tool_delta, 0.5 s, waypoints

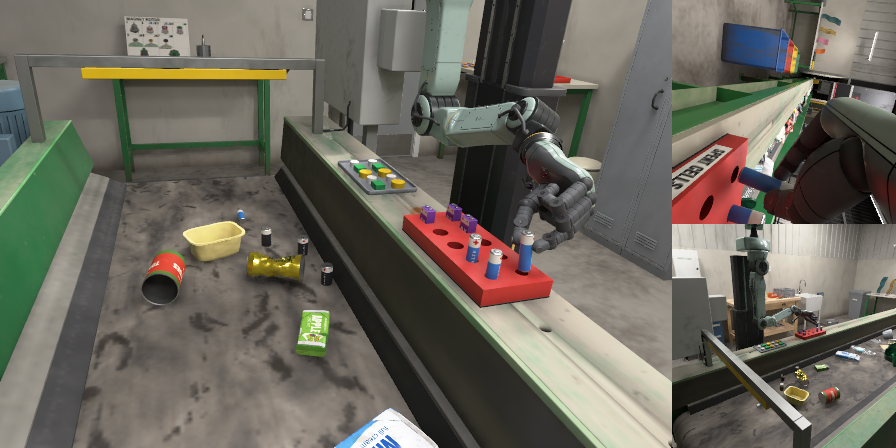R 305 303 646, -63 51 -59, 66 -5 -75, 5, tips 21 37 149, 22 69 150, 8 55 75, -14 52 67. Base. Camera 590, 2 41 91, 100 -5 0

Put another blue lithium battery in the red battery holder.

R507500501501501495496t500509498i501492498m500499501r500500500 B501500500
